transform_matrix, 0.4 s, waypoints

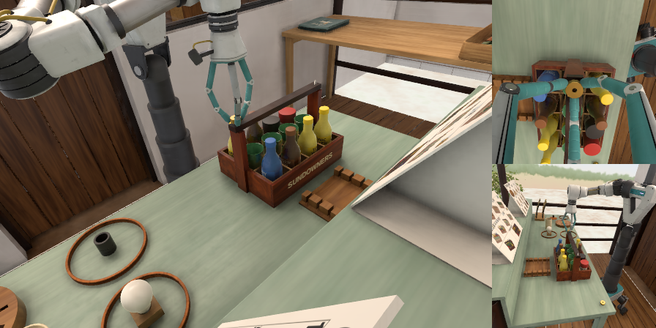R 463 -206 232, 0 0 -100, -68 73 0, 21, tips 0 -17 199, 15 8 199, -15 9 199. Base. Camera 819 -732 566, -44 67 -60, 87 48 -9
matrix: -0.730 -0.683 -0.001 0.463 -0.683 0.730 0.004 -0.206 -0.002 0.004 -1.000 0.232; gripper: 0.021; thumb: 0.000 -0.017 0.199; index: 0.015 0.008 0.199; middle: -0.015 0.009 0.199
base: 0.000 0.000 0.000

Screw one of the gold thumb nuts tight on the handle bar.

matrix: -0.965 0.263 0.002 0.463 0.263 0.965 0.005 -0.206 0.000 0.005 -1.000 0.232; gripper: 0.006; thumb: 0.000 -0.006 0.196; index: -0.002 0.000 0.193; middle: 0.000 0.000 0.194
